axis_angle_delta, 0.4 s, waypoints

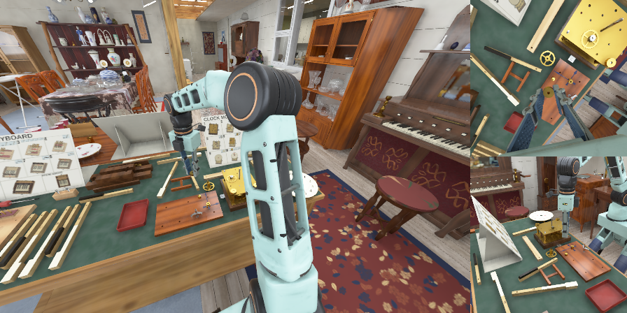R 538 85 170, 0 0 -100, -71 -71 0, 25. Base. Camera 2 103 602, 76 -30 -58, -37 -93 0

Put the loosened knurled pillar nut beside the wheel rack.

position: -1.5 7.1 -1.0; rotation: 0.00 -0.01 -1.00 17.8; gripper: 0.0
base: 0.0 0.0 0.0
